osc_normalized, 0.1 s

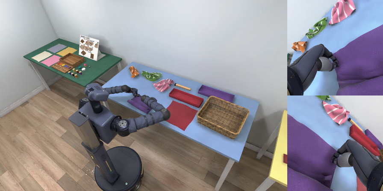R 564 -121 16, 3 0 -100, 100 -6 3, 0, tips 14 40 125, 17 49 125, 6 44 63, -10 41 57, -22 41 52. L 581 110 15, 3 0 -100, -100 1 -3, 0, tips 15 -42 125, 17 -52 125, 6 -44 64, -10 -41 58, -21 -40 52. Base. Camera -409 -896 1336, 54 49 -69, 59 -80 -10

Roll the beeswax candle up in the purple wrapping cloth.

[0.000, 0.000, 0.000, 0.000, 0.000, 0.000, 1.00, 0.000, 0.000, 0.000, 0.000, 0.000, 0.000, 0.000, 0.000, 0.000, 0.004, 0.010, -0.004, 0.000, 0.000, 0.000, 0.000, 0.000, 0.000, 0.000, 0.000, 0.000, 0.99, 0.000, 0.000, 0.000, 0.000, 0.000, 0.000, 0.000, 0.000, 0.000, 0.002, -0.010, -0.006, 0.000, 0.000, 0.000, 0.000, 0.000, 0.000]
